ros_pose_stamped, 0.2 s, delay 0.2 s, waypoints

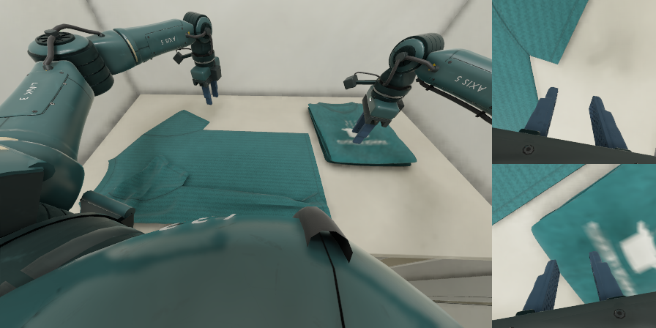R 561 -160 104, 0 0 -100, 100 1 0, 38. L 598 342 102, 7 0 -100, 100 -1 7, 40. Base. Head 20 52. Camera 100 25 433, 58 21 -79, 34 -94 0
right_pose: {position: {x: 0.5614, y: -0.1602, z: 0.1037}, orientation: {x: -0.705, y: -0.709, z: 0.001, w: 0.002}}
right_gripper: {position: 0.0382}
left_pose: {position: {x: 0.5984, y: 0.3421, z: 0.1021}, orientation: {x: 0.709, y: 0.705, z: 0.025, w: 0.021}}
left_gripper: {position: 0.0402}
base: {forward: 0.0000, left: 0.0000, turn_left: 0.000}
head: {pan: 0.349, tilt: 0.907}

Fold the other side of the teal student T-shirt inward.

right_pose: {position: {x: 0.5745, y: -0.1177, z: 0.0995}, orientation: {x: -0.676, y: -0.737, z: 0.001, w: 0.003}}
left_pose: {position: {x: 0.5929, y: 0.3817, z: 0.0880}, orientation: {x: 0.680, y: 0.733, z: 0.019, w: 0.017}}
base: {forward: -0.0006, left: -0.0003, turn_left: 0.000}
head: {pan: 0.347, tilt: 0.906}
